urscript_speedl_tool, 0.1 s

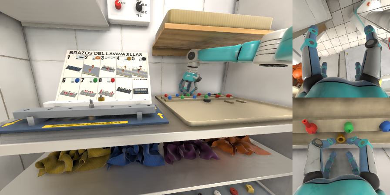R 261 89 629, -4 96 27, -78 -20 59, 42, tips 0 -28 123, 28 0 123, 0 28 123, -28 0 123. L -404 0 -105, 0 100 0, 83 0 56, 126, tips 0 73 123, 73 0 123, 0 -73 123, -73 0 123. Base. Head -34 12. Camera 127, 0 20 98, 100 0 0

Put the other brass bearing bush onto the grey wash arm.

speedl(in_tool([0.003, -0.015, 0.049, 0.00, 0.00, 0.00]), a=5) # right
rq_move(169) # right
set_thumb([0.000, 0.000, 0.000]) # right
set_index([0.000, 0.000, 0.000]) # right
set_middle([0.000, 0.000, 0.000]) # right
set_ring([0.000, 0.000, 0.000]) # right
speedl(in_tool([0.000, 0.000, 0.000, 0.00, 0.00, 0.00]), a=5) # left
rq_move(0) # left
set_thumb([0.000, 0.000, 0.000]) # left
set_index([0.000, 0.000, 0.000]) # left
set_middle([0.000, 0.000, 0.000]) # left
set_ring([0.000, 0.000, 0.000]) # left
set_base([0.000, 0.000, 0.00])
set_head([0.00, 0.00])
